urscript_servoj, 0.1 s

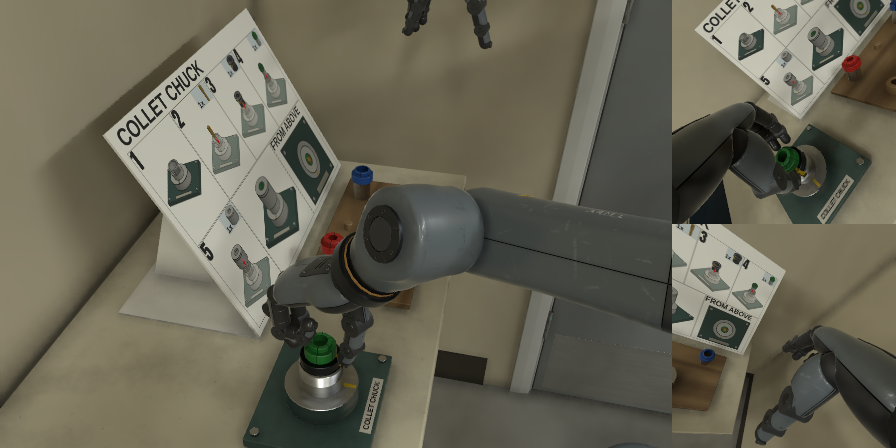R joints 89 50 -57 88 -112 87 -126, 606 -34 250, 0 0 -100, 100 0 0, 96, tips 17 -13 122, 29 106 124, 6 107 125, -18 107 121. L joints 98 121 -115 126 75 -37 31, 493 456 94, 0 0 -100, -100 0 0, 42, tips 16 -18 123, 26 -76 125, 6 -76 124, -13 -41 66. Torso joints 567. Camera 212 841 588, 46 -67 -59, -83 -56 -1
servoj([1.5551, 0.8804, -0.9897, 1.5299, -1.9631, 1.5225, -2.2034]) # right
rq_move(0) # right
set_thumb([0.017, -0.013, 0.122]) # right
set_index([0.029, 0.106, 0.124]) # right
set_middle([0.006, 0.107, 0.125]) # right
set_ring([-0.018, 0.107, 0.121]) # right
servoj([1.7063, 2.1187, -2.0112, 2.1991, 1.3110, -0.6381, 0.5378]) # left
rq_move(144) # left
set_thumb([0.016, -0.018, 0.123]) # left
set_index([0.026, -0.076, 0.125]) # left
set_middle([0.006, -0.076, 0.124]) # left
set_ring([-0.013, -0.041, 0.066]) # left
set_torso([0.567])

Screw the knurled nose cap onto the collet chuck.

servoj([1.7116, 2.1264, -1.9998, 2.2004, 1.3286, -0.6523, 0.5232]) # left
rq_move(123) # left
set_thumb([0.017, -0.012, 0.123]) # left
set_index([0.027, -0.082, 0.125]) # left
set_middle([0.006, -0.082, 0.124]) # left
set_ring([-0.013, -0.041, 0.067]) # left
